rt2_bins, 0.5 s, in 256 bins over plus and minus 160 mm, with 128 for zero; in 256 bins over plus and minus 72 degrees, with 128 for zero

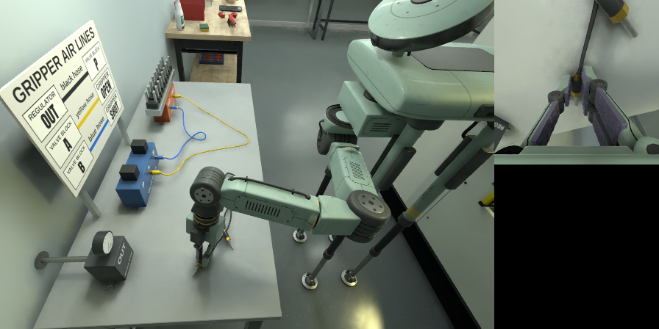R 672 352 872, 10 21 -97, -90 44 1, 14. Base. Camera 603 646 1536, -7 -70 -71, -100 4 6

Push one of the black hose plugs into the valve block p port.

0 129 126 138 128 128 128 255 128 128 128
